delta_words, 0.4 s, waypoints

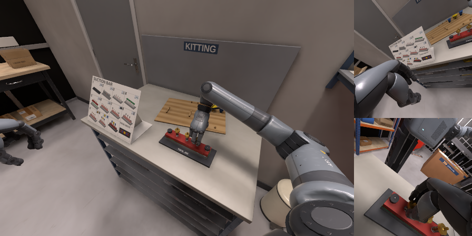R 106 459 415, -1 100 1, -51 0 -86, 23, tips 17 27 124, 25 66 125, 6 67 125, -13 40 67. L -404 283 209, 0 100 0, 0 0 -100, 32, tips 17 -22 124, 26 -71 124, 6 -71 124, -13 -40 67. Base. Head -17 38. Camera 1412, 0 62 78, 100 0 0

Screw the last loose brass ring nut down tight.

R left 1 cw 18 close 18t502521494i499489497m500490496r500500497 L right 0 tipaway 0 close 1t500500500i500500500m500500500r500500499 B500500500
